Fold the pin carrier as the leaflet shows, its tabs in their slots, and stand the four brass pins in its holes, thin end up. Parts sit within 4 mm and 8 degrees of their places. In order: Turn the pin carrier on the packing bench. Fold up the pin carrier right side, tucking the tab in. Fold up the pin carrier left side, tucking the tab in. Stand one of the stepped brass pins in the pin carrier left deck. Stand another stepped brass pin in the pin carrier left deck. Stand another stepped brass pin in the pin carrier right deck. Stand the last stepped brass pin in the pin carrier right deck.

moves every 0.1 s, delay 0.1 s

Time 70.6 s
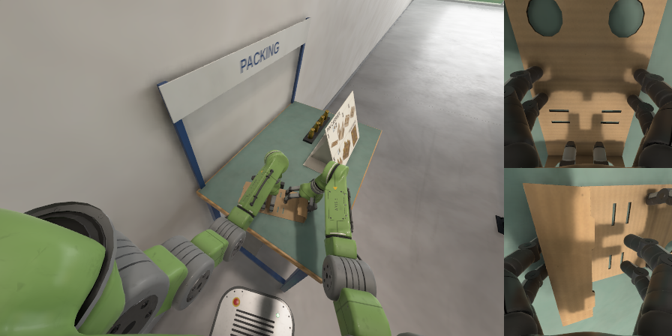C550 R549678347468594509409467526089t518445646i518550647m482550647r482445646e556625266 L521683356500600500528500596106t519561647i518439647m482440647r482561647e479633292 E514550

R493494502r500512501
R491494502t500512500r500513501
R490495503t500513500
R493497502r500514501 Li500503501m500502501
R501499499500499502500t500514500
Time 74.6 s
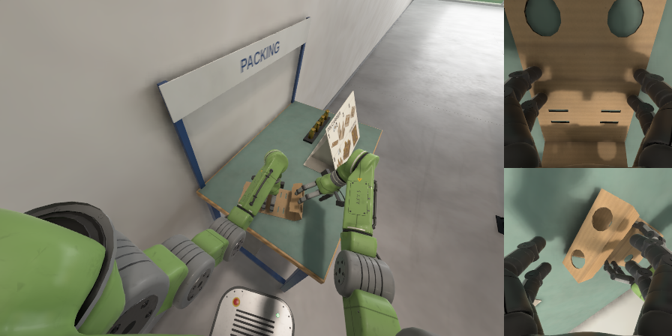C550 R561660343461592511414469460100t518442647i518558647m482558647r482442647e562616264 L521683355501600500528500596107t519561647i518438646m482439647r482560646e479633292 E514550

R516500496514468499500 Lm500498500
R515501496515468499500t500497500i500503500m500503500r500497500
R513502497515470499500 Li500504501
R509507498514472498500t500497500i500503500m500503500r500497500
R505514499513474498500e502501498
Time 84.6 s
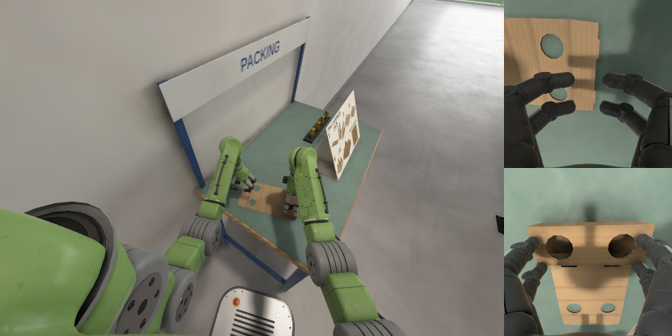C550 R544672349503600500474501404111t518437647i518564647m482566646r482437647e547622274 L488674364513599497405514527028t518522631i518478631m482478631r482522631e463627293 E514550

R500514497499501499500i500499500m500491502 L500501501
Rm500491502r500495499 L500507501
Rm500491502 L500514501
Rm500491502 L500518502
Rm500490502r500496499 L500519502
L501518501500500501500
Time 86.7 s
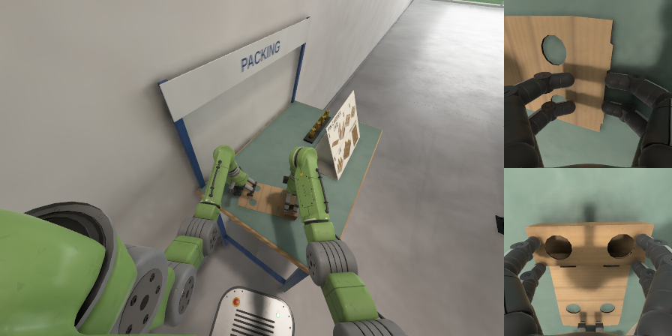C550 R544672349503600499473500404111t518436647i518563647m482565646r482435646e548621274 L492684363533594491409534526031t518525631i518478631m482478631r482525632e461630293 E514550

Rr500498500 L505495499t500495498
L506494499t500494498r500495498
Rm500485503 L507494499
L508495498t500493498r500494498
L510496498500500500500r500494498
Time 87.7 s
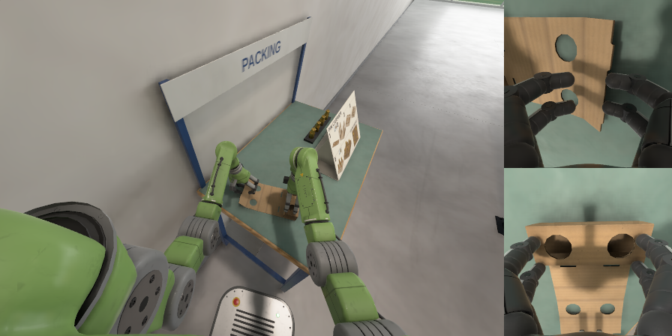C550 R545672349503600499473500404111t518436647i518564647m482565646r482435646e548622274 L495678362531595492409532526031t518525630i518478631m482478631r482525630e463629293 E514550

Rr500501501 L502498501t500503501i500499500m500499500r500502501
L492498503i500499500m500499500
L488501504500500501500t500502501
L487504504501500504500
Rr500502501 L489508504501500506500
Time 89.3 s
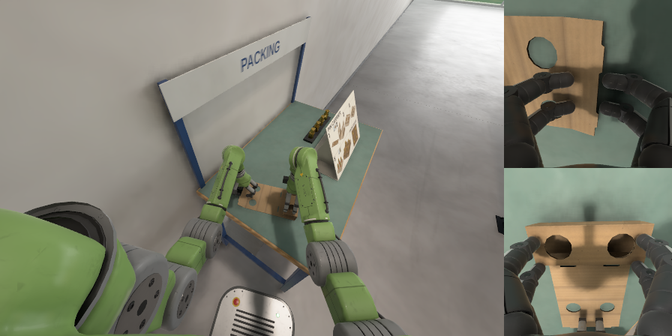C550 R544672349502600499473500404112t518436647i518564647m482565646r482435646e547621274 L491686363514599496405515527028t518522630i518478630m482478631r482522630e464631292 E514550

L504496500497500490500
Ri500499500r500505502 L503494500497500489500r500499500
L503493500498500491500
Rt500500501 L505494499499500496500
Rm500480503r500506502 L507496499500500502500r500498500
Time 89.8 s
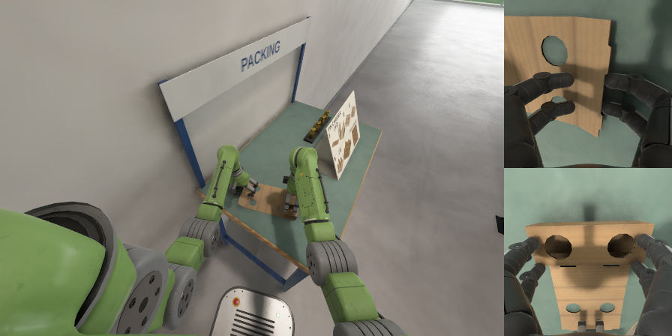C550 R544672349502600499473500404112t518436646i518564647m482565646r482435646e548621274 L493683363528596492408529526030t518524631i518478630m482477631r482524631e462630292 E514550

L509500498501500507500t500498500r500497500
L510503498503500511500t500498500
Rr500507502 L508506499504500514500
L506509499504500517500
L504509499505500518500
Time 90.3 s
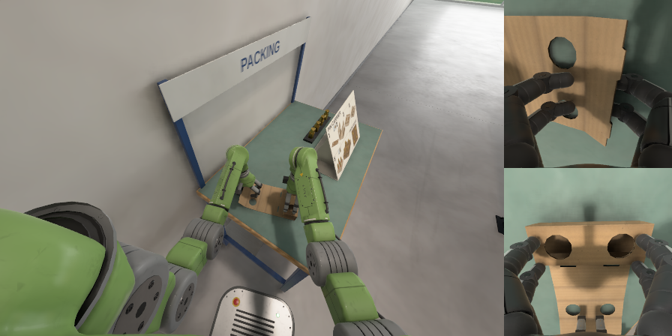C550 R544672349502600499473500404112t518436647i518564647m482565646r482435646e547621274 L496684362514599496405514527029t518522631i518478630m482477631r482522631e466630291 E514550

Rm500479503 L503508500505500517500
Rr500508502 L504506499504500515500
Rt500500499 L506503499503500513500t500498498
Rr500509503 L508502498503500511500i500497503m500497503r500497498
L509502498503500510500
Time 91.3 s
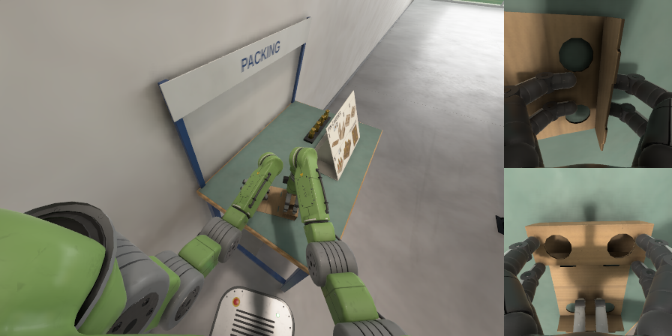C550 R544672349502600500473500404112t518436647i518564647m482565646r482435647e548622274 L502685361475596508407473526028t518524630i518479630m482479630r482524631e478628291 E514550

Rr500511502 L513503497497500492500i500493503m500493503
L512504497496500488500t500494498e494504499
L510504497495500485500e490506499
L506504498495500485500r500497499
Rm500477503r500511502 L503504499496500487500i500499500m500499500r500499500
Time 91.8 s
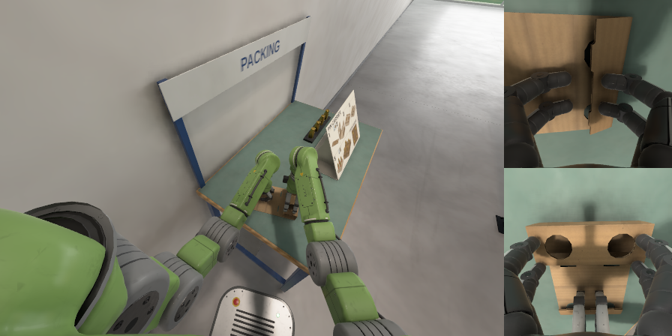C550 R544671349502600500473500404112t518436647i518564647m482565646r482435647e547621274 L507684359494600502404494527030t518520629i518473633m482474633r482520629e474629291 E514550

L501503500497500490500t500500501i500502499m500501499
L500502500498500494500t500501501i500503498m500502499r500501501
Rm500476503r500512502 L500497500500500500500t500502501i500504498m500504498r500502502
L499491501501500505500t500505502i500501499m500501499r500504502
L498485501501500505500t500506502m500500499r500506502
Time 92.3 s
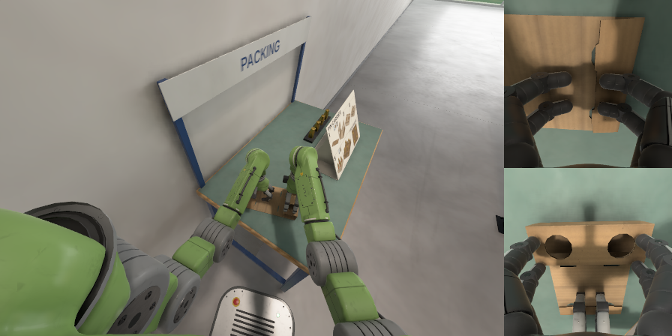C550 R544671349502600499473500404112t518436647i518564647m482565646r482435646e547621274 L508683359503600500404503527028t518520629i518476631m482476631r482520629e473629290 E514550

L498482501t500504501m500500499
Rt500500499 L497480502499500498500t500506500i500496500m500496500r500508501
Rm500475503r500513503 L496479502498500495500t500505501m500496500r500505500
L497486502t500503500r500503500
L499495501
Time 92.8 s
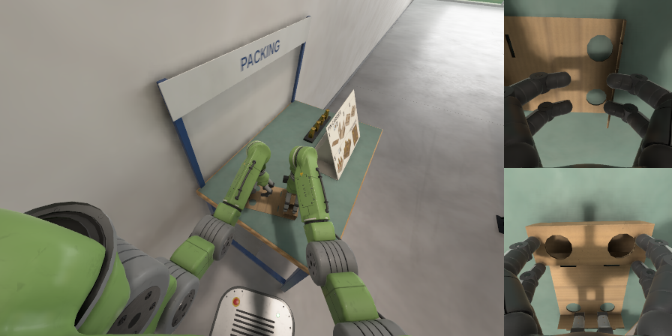C550 R544671349502600499473500404111t518436646i518564647m482565646r482435646e547621274 L506673359504600499404504527040t518529631i518473631m482473631r482529631e472625291 E514550

hold
Rm500475503r500514503
hold
Rm500474503 L500500501
L500500501500500499500
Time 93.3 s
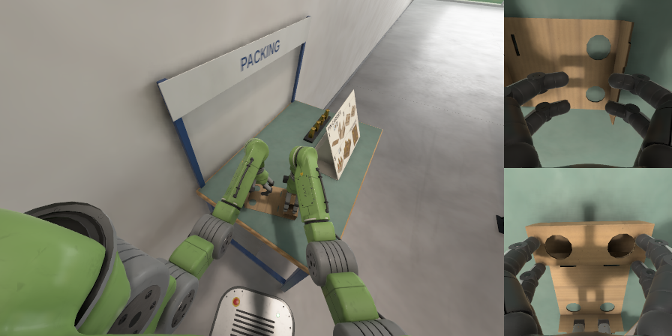C550 R544671349502600499473500404111t518436646i518564647m482565646r482435646e547621274 L506672359504600499404504527041t518529631i518472631m482472631r482529631e472625292 E514550

Rr500515503 L500500501t500501500i500498500m500499500r500501500
L499499501499500499500t500500499i500499500m500500499r500500499
L497498502499500498500t500504500i500496500m500496500r500504500
Rm500473503 L495497502499499496500t500501500i500499500m500499500r500501500
L495497502499499496500t500505504i500494504m500494505r500506505
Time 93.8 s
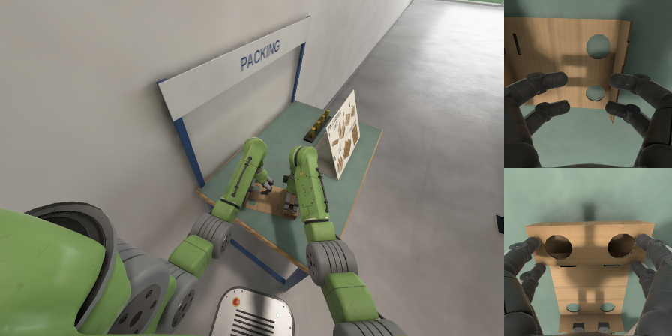C550 R544671349502600499473500404111t518436646i518564647m482565646r482435646e547621274 L505671359507600498404508527045t518530631i518470631m482470631r482530631e470625292 E514550

Rt500500501r500516504 L495497502499500496500t500503503i500497501m500497501r500502501
L495498503499500497500t500506507i500493508m500493508r500507508
L495499502499500497500i500498501m500498501r500501501
Rm500473503 L495501502t500505506i500494508m500494508r500507508
Rr500516503 L495504502t500503504i500500501m500499501r500501501
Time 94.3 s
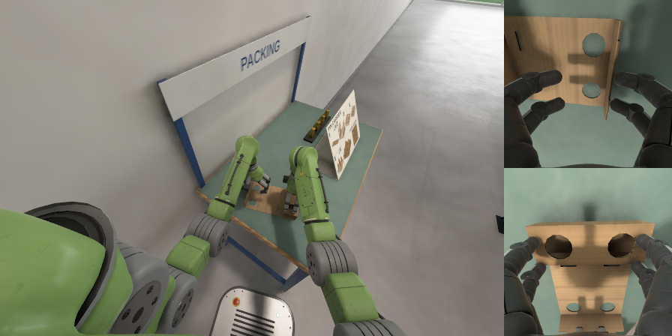C550 R544671349502600500473500404111t518436647i518564647m482564646r482436647e547621274 L502670360514599497405514526057t518537638i518464637m482464636r482536637e468625292 E514550

L497507502t500504505i500495507m500495507r500506507
L498508501t500503504i500499503m500499503r500501503
L500509501t500502503i500495507m500495507r500505507
Rm500472503 L502511500t500501500i500499501m500500501r500500501
Rr500517503 L504512499t500503502i500495503m500495503r500504503
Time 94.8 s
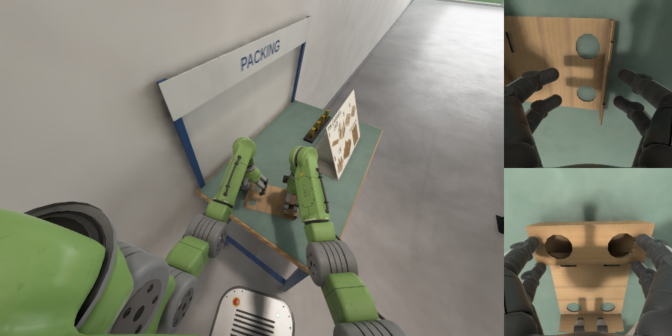C550 R544671349502600500473500404112t518436647i518564647m482564646r482436647e547621274 L501674361514599496405514526068t518542644i518458644m482457644r482543644e468626292 E514550

L506513499t500508503i500493502m500493502r500507502
L506512499
Rr500517502 L507509499500501500500t500505501
L506505496500506500500
L505503493501513499500
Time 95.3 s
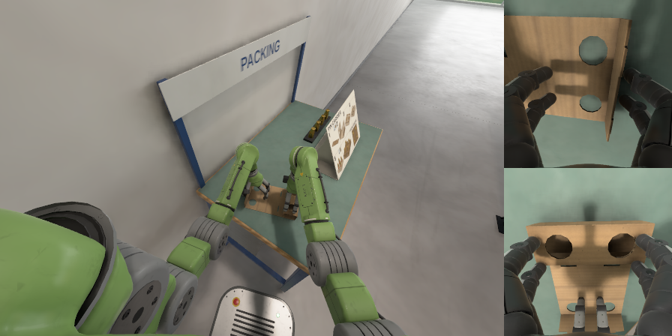C550 R544671349502600500473500404112t518436647i518564647m482564646r482436647e547621274 L504679360514599496405514528084t518550647i518450647m482450647r482550647e469628291 E514550

L503502493502513499500
L502501496502509499500
L501501497507504498500
Rm500471503 L501500497513500496500
Rr500517503 L501500497515498496500r500497500
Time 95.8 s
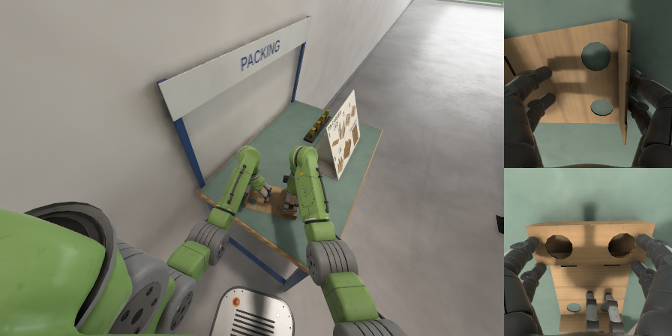C550 R544671349502600500473500404111t518436647i518564647m482564646r482436646e547621274 L505680357516599503411513544084t518550647i518450647m482450647r482553647e467632283 E514550

L501500498513498496500r500496500
L502501499511498496500
L502501499511497496500r500495500
Rm500472503 L504500501509493495500
L506499504505487494500
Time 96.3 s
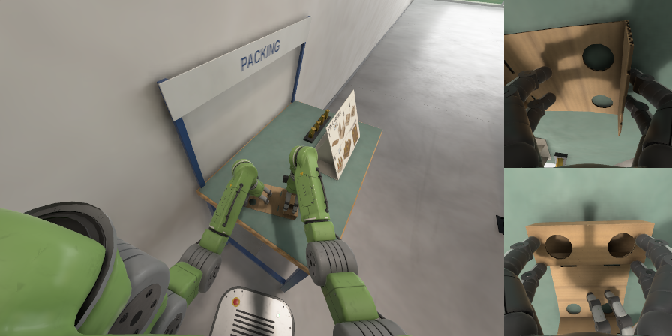C550 R544671349502600499473500404112t518436647i518564647m482564647r482436646e547621274 L506679357521595524410509543085t519551647i518450647m482450647r482552647e463637273 E514550

L505497504501487494500t500498500r500495500
L505495503498492495500t500497500r500495500
L505491501499499498500t500496500r500495500
L507488497500506501500r500495500
Rm500473503r500516503 L510487494500511503500t500494501r500495500
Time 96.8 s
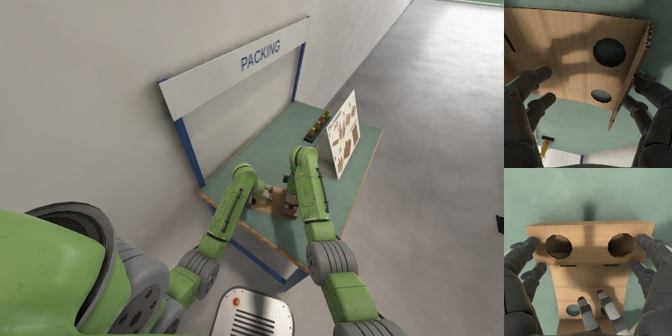C550 R544671349502600499473500404112t518436647i518564647m482563647r482437646e548621274 L508676357524592531406514530088t518554646i518450647m482450647r482551646e463637271 E514550

L511488494499512504500t500493501
L513489494497511504500t500492501r500494500
L515490494495511504500t500491500
L517493494493511504500t500490500r500493500
L517495494492510503500t500490500
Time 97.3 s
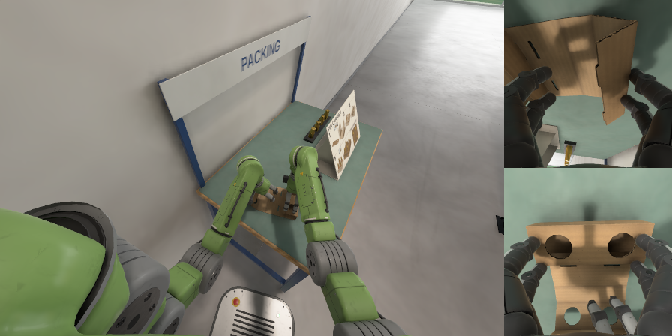C550 R544671349502600499473500404112t518436647i518564647m482563647r482436647e548621274 L513669354521595522413508549087t518553646i518450647m482450647r482552646e467634277 E514550

L517497495491508502500t500491500
L516499495490507503500r500494501
L514501496489506503500
Rm500474503 L512502497490505502500r500496502
L508502498493503501500t500501501
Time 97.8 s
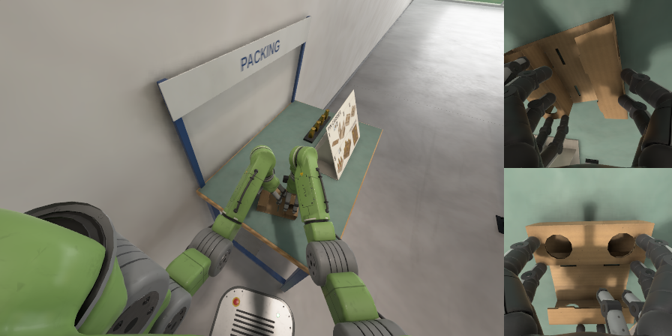C550 R544671349502600499473500404112t518436647i518564647m482563647r482437647e547621274 L520667351518598505420511559078t518544646i518450647m482450647r482548646e473627285 E514550

Rr500515503 L504502499t500505501r500498502
L501502500498500500500t500506500r500499501
hold
Lm500498500r500501500
L499502500498498500500
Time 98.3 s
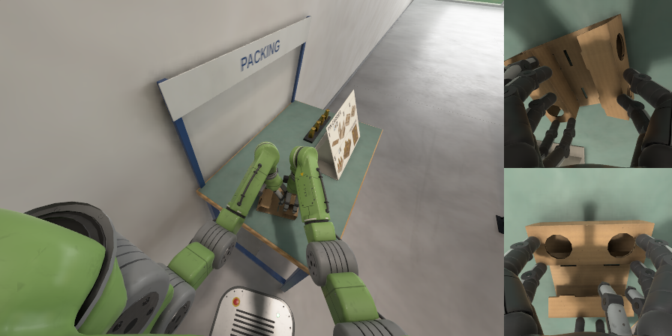C550 R544671349502600500473500404112t518436647i518564647m482563647r482437647e547621274 L522667350517599501421513560083t518549647i518450647m482451647r482547647e474626286 E514550

L498501502498496500500m500498499
Rm500475503 L496500505497492500500r500501500
L493499509495488500500
L491498511494485500500r500502500
L490497511494484500500m500501501
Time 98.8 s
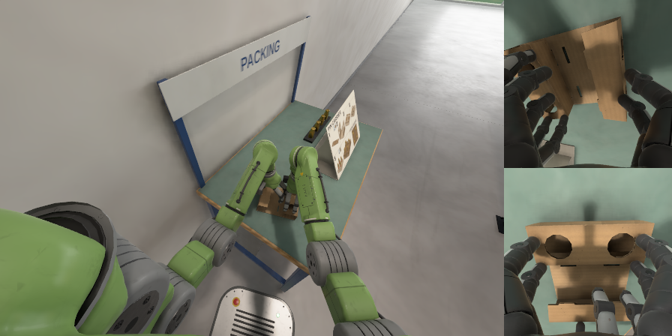C550 R544671349502600500473500404112t518436647i518564647m482563647r482436647e547621274 L520666353517599499413515547084t518550647i518450647m482449646r482548647e474624289 E514550

L488498511495485500500r500502499
L484500511496489501500m500501500
L481503510498493502500
Rr500514503 L478508509
L479515506499499500500
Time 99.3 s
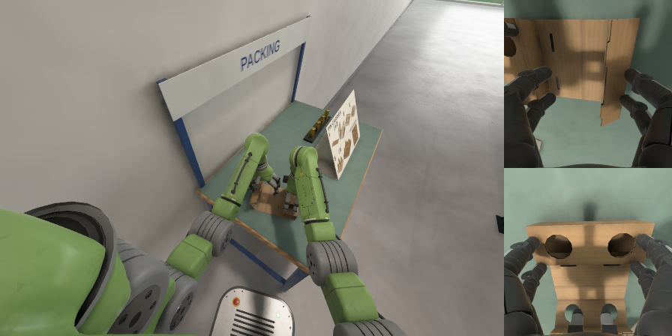C550 R544671349502600500473500404112t518436647i518564647m482563647r482437647e547621274 L511666358516599496405516527084t518550647i518450647m482450646r482551646e471622292 E514550

L483520505499500496500
Rm500476504 L492522503499500494500
L504521500498500494500
L514516497498500495500
L522509494499500495500
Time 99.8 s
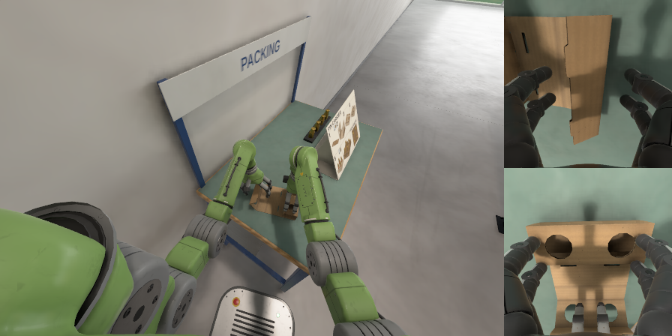C550 R544671349502600500473500404112t518436647i518564647m482564647r482437647e548621274 L508676359524597493407525526084t518550647i518450647m482450646r482551646e468626292 E514550

Rm500476503r500513503 L523503493499500495500
L518501495499500496500
L513500497500500497500
L511500498500500498500
Rr500512502 L509500498499500498500
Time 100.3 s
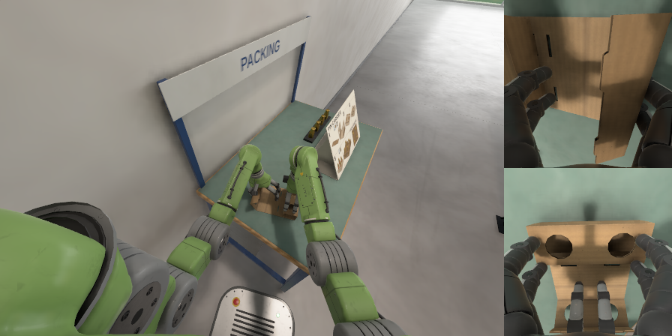C550 R544671349502600500473500404112t518436647i518564647m482564647r482437647e547621274 L517678356531595492409532526084t518550646i518450647m482450646r482551646e470627291 E514550

L508500498499500497500
L507500499r500498501
L507500499r500496501
Rm500477502 L506499499t500494501r500494502
L505497499t500493501r500492502
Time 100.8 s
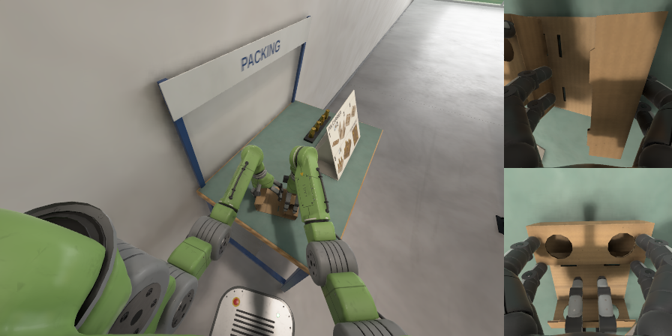C550 R544671349502600499473500404112t518436647i518564647m482563647r482437647e548621274 L520677355532594491409534525089t518555646i518450647m482450646r482556646e471626291 E514550

Rr500511502 L505496499t500493501m500502501r500495502
L505495499t500490501i500507500m500508501r500490501
L506494499t500485500i500515499m500516499r500482500
L507494499t500479500i500523498m500523498r500473499
L509494498t500485500i500512499m500512499r500481500
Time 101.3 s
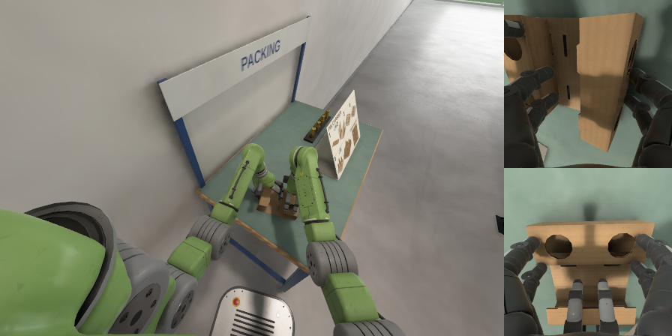C550 R544671349502600500473500404112t518436647i518564647m482563646r482437647e548621274 L521675355532594491409533526078t518553647i518459647m482460646r482553647e471625291 E514550

Rm500477503 L511495498t500493500i500497501m500497501r500492501
Rr500511502 L508497498499500498500t500493500i500494501m500494501r500491500
L499498501t500491500
L492501503t500492500i500497500m500497500r500491500
Rm500478503 L491507503t500495500i500496500m500496500r500495500
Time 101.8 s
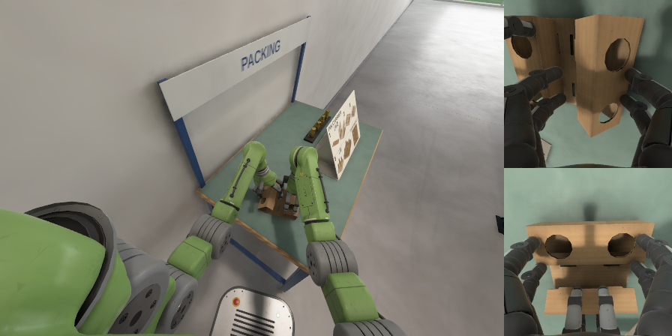C550 R544671349502600500473500404112t518436647i518564647m482563646r482436647e547621274 L520672355533594491409534525068t518547647i518463647m482464647r482547647e470625291 E514550

L494511502t500499500i500495500m500496500r500499500
Rr500511502 L499513501i500495500m500496500r500501500
L505511499m500497500r500502500
L510507498t500499500i500497500m500497500
Rm500478504 L512503497t500498500
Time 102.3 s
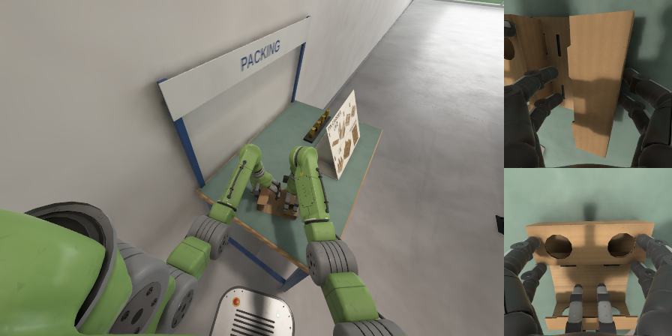C550 R544671349502600499473500404112t518436647i518564647m482563646r482436646e548621274 L519677356533594491409534525076t518549646i518457647m482459647r482550646e470626291 E514550

L513500497m500498500
L512498497i500499500r500495501
Rr500510503 L511496497
L511493497
Rm500478503 L512493497499500497500i500499500
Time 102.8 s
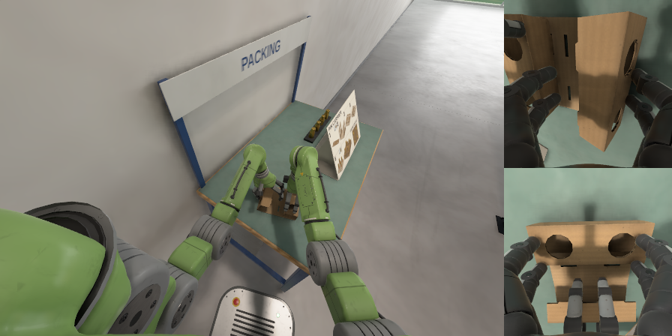C550 R544671349502600499473500404111t518436647i518564647m482564647r482437646e548621274 L522675355532594491409533525086t518557646i518455647m482457647r482558646e472626291 E514550

L513494497499500496500
L514495497498500495500
Rm500479503 L514497496498500495500r500489501
Rr500510502 L514499496498500495500t500490501i500496500m500494500r500489501
L512502497
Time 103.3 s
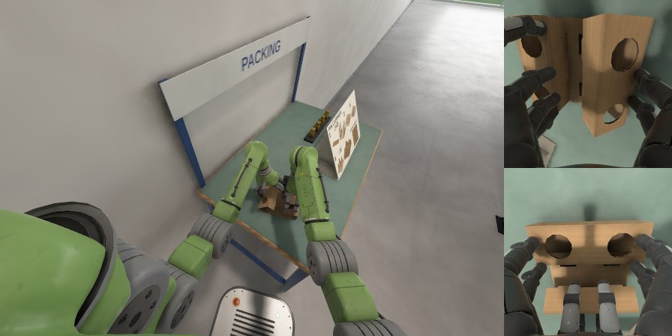C550 R544671349502600499473500404112t518436647i518564647m482563647r482436647e548621274 L525671354534593491410536525089t518560645i518455647m482457647r482560645e473624292 E514550

Rm500480503r500510502
Lt500488502i500500499m500499500r500486502
L508506498t500483502i500507500m500506500r500480502
Lt500479502i500513500m500512500r500475502
Rm500481503 L505505499i500512500m500513500r500474502
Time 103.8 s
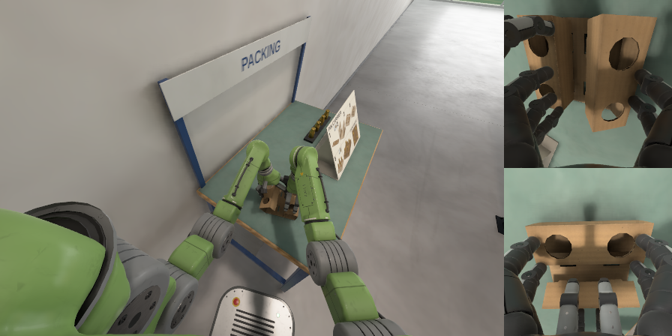C550 R544671349502600499473500404112t518436647i518564647m482563647r482436647e548621274 L526670354534593491410536525089t519560645i518455646m482454647r482560645e473624292 E514550

L499505500499501497500t500484501i500505500m500506500r500480501
Rr500510502 L492501502499501499500i500499500m500500501r500486501
L486491504499500500500t500499500i500493500m500493500r500497500
L483479505501501500500t500507500i500487500m500487500r500507500
Rm500481503 L485473505502505499500t500511500i500485500m500484499r500513500
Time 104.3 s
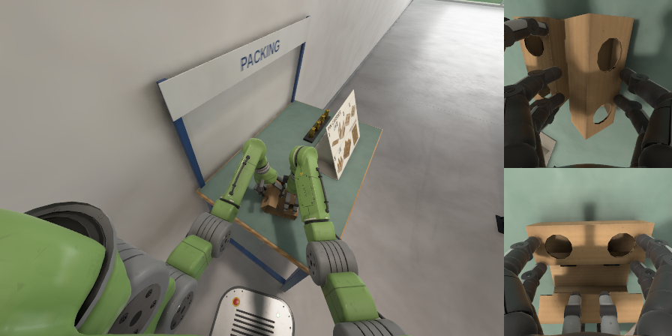C550 R543671349502600500473500404111t518436647i518564647m482564647r482437647e547621274 L520666355533594491410534525069t519545646i518459647m482460647r482542646e470622292 E514550

L487477504504513497500t500503500i500494500m500494499r500505500
Rr500509502 L486487505507523495500t500504500i500493500m500493500r500506500
L485496505510530494500i500497500m500497500
Rr500508502 L485500505511532494500t500506500i500493500m500493500r500507500
L485501505511531494500t500502500i500498500m500498500r500502500
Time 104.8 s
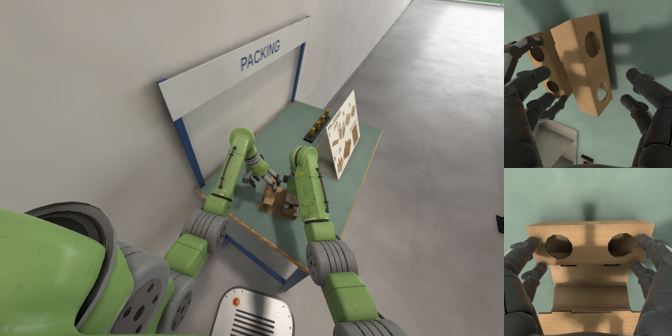C550 R544671349502600500473500404112t518436647i518564647m482564647r482437647e547621274 L512658357537592490429535561091t519554646i518447647m482447647r482553647e467621294 E514550

L485500505512530494500t500505500i500495500m500495500r500505500
L485500505513530494500t500502500i500497500m500497500r500502500
Rm500482503 L485500505513531493500t500505500i500495500m500495500r500505500
L486502504513531493500t500502500i500497500m500497500r500503500
L487503504513531493500t500504500i500496500m500496500r500504500
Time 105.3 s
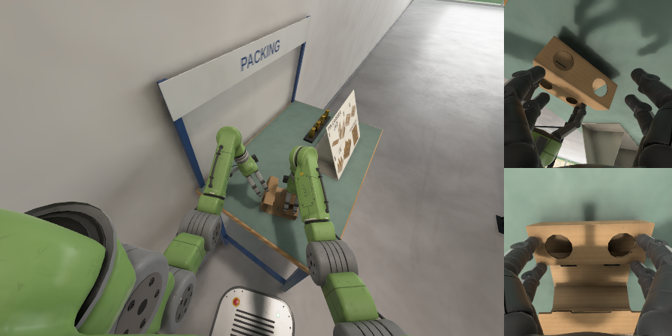C550 R544671349502600500473500404112t518436647i518564647m482564647r482437647e547621274 L504658360542590488481522596103t519559647i518441647m482441647r482559647e463624295 E514550

L490506504513529494500t500503500r500503500
Rr500507502 L495514502513526494500t500503500i500497500m500497500r500503500
L499518501510519496500
L500517500504509498500
Rm500482502 L501513500
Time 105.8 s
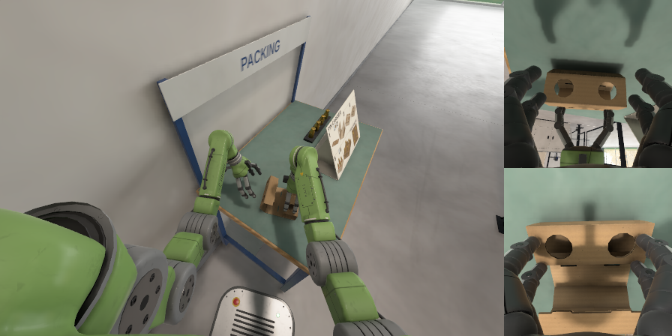C550 R544671349502600499473500404112t518436647i518564647m482563647r482437647e547621274 L501664361546588487527500596110t519563647i518437647m482437647r482563647e461628296 E514550

hold
L501502500
hold
hold
Rm500483503
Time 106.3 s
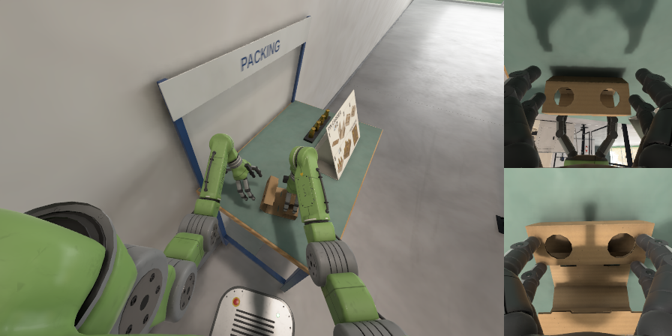C550 R544671349502600500473500404111t518436647i518564647m482563646r482436647e547621274 L501666361546588487527500596111t519563647i518437647m482437647r482563647e461629295 E514550

Rr500507501
L507502499501500501500
L515504497
Rm500483504 L518505495
L518505495
Rr500506502 L513504497
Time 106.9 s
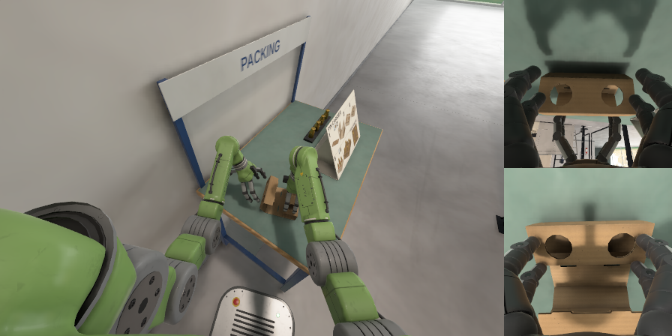C550 R544671349502600499473500404111t518436647i518564647m482564646r482437646e547621274 L508668359545588487527500596111t519563647i518437647m482437647r482563647e463630294 E514550

Rt500500499 L508502498
L508501498
L512502497
Rr500506502 L514504497
L513505497
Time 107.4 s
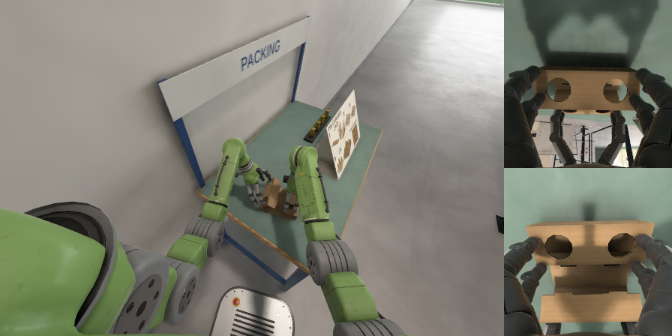C550 R544671349502600499473500404111t518436646i518564647m482564647r482437646e547621274 L513669357545588487527500596111t519563647i518437647m482436647r482563647e465631293 E514550

L512506497
Rr500506502 L511508497
L509507498
Rt500500501r500505503 L507506498i500501500m500501500
Rm500484503
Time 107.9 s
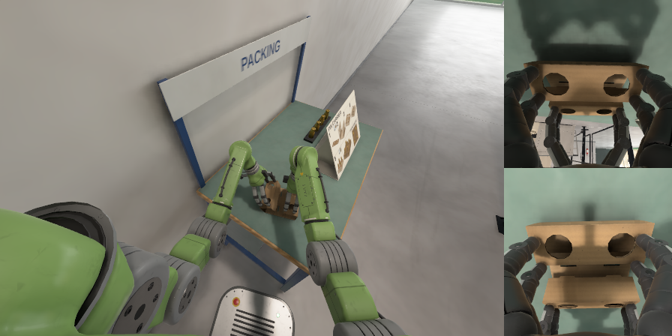C550 R544671349502600499473500404111t518436646i518564647m482563647r482436647e548621274 L518671357544589487528500596113t519563646i518435646m482436647r482563647e467631293 E514550

hold
L505506498i500503501
Lt499499500
Rm500485503r500505501
L503504499
L501501499t499499501i500504502
Rm500486503r500505501 L496497501499499497500t499499501
